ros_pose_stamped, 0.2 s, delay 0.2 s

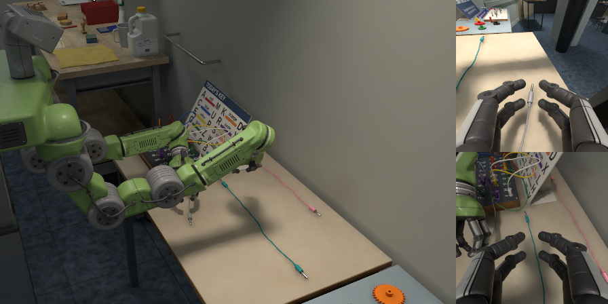R 653 -79 179, 14 63 -76, 98 -22 0, 20, tips 18 -18 147, 18 18 147, -18 19 147, -18 -18 147. L 473 -23 75, -20 -83 -51, -97 23 0, 21, tips 18 18 147, 18 -18 147, -18 -19 146, -18 19 147. Base. Camera -60 -1360 1051, 40 78 -49, 89 -45 1
right_pose: {position: {x: 0.6531, y: -0.0788, z: 0.1791}, orientation: {x: -0.731, y: -0.587, z: -0.271, w: 0.216}}
right_gripper: {position: 0.0204}
right_thumb: {thumb_x: 0.0181, thumb_y: -0.0182, thumb_z: 0.1470}
right_index: {index_x: 0.0184, index_y: 0.0183, index_z: 0.1467}
right_middle: {middle_x: -0.0184, middle_y: 0.0186, middle_z: 0.1469}
right_ring: {ring_x: -0.0184, ring_y: -0.0184, ring_z: 0.1465}
left_pose: {position: {x: 0.4730, y: -0.0229, z: 0.0745}, orientation: {x: 0.541, y: -0.681, z: 0.305, w: 0.387}}
left_gripper: {position: 0.0205}
left_thumb: {thumb_x: 0.0183, thumb_y: 0.0184, thumb_z: 0.1467}
left_index: {index_x: 0.0184, index_y: -0.0182, index_z: 0.1469}
left_middle: {middle_x: -0.0184, middle_y: -0.0187, middle_z: 0.1464}
left_ring: {ring_x: -0.0184, ring_y: 0.0187, ring_z: 0.1468}
base: {forward: 0.0000, left: 0.0000, turn_left: 0.000}

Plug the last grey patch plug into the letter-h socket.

right_pose: {position: {x: 0.6533, y: -0.0788, z: 0.1790}, orientation: {x: -0.731, y: -0.587, z: -0.271, w: 0.217}}
right_thumb: {thumb_x: 0.0181, thumb_y: -0.0177, thumb_z: 0.1470}
right_index: {index_x: 0.0184, index_y: 0.0179, index_z: 0.1467}
right_middle: {middle_x: -0.0184, middle_y: 0.0194, middle_z: 0.1466}
right_ring: {ring_x: -0.0184, ring_y: -0.0183, ring_z: 0.1466}
left_pose: {position: {x: 0.4742, y: -0.0338, z: 0.0455}, orientation: {x: 0.555, y: -0.669, z: 0.317, w: 0.380}}
left_gripper: {position: 0.0207}
left_middle: {middle_x: -0.0184, middle_y: -0.0186, middle_z: 0.1464}
left_ring: {ring_x: -0.0184, ring_y: 0.0193, ring_z: 0.1468}
base: {forward: 0.0000, left: 0.0002, turn_left: 0.000}
